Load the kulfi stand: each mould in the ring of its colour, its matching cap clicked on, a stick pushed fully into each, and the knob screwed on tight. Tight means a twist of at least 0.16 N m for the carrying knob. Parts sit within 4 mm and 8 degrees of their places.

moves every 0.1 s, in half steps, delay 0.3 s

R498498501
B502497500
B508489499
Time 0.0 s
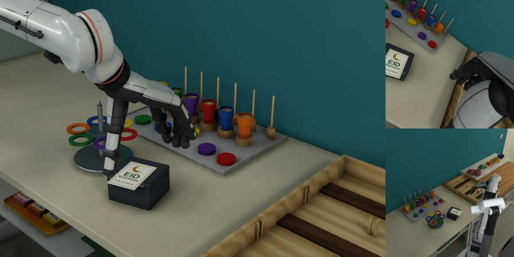C526 R476629487499600500566501575136t521485675i530648677m506649678r482650673l460647646e360546491

B516478498
B524468498
B530460497
B534454496
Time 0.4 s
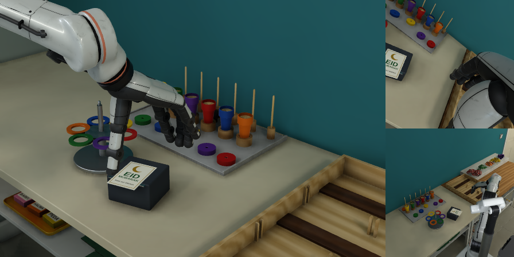C526 R479629486500600500566500575136t521485675i530648677m506649678r482650673l460647646e362546491

B535451496
B536451496
B535452497
B532457497
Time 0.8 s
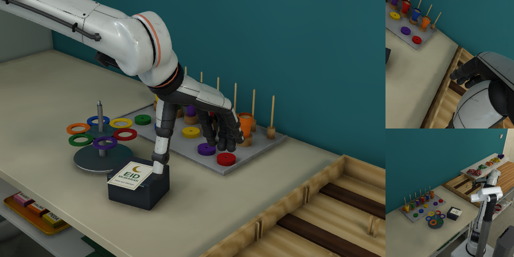C526 R502629482499600500567501574136t521485675i530648677m506649678r482650673l460647646e383546489

B527463497
B520473498
B513482499
hold
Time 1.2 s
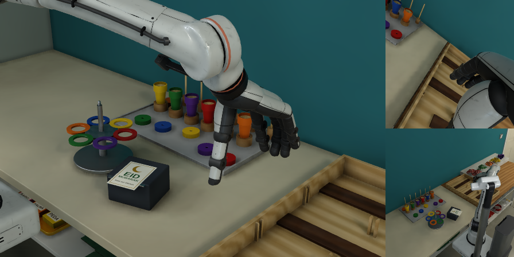C526 R527629478499600500568501574136t521485675i530648677m506649678r482650673l460647646e409546486

hold
hold
hold
hold
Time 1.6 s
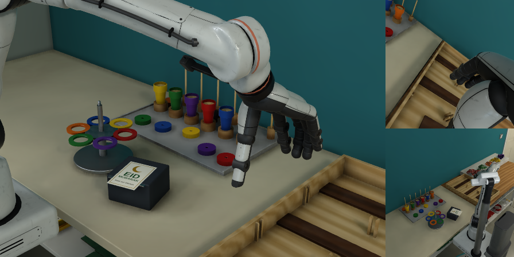C526 R535629476499600500568501573136t521485675i530648677m506649678r482650673l460647646e419546484

hold
hold
hold
R498506501e500508500
